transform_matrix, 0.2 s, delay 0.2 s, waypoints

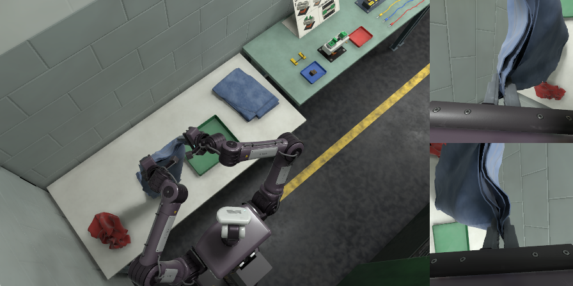R 476 -83 827, 68 31 -67, 70 1 72, 7. L 479 81 835, 67 -9 -74, -74 1 -67, 7. Base. Camera -26 169 2206, 27 -24 -93, -63 -77 1
right matrix: -0.227 0.699 0.678 0.476 0.951 0.009 0.309 -0.083 0.210 0.715 -0.667 0.827; gripper: 0.007
left matrix: -0.064 -0.743 0.667 0.479 -0.996 0.009 -0.086 0.081 0.058 -0.670 -0.740 0.835; gripper: 0.007
base: 0.000 0.000 0.000

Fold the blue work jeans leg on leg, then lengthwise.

right matrix: -0.233 0.703 0.672 0.476 0.950 0.015 0.313 -0.083 0.210 0.711 -0.672 0.827; gripper: 0.005
left matrix: -0.065 -0.737 0.672 0.479 -0.996 0.006 -0.090 0.081 0.063 -0.676 -0.735 0.837; gripper: 0.005
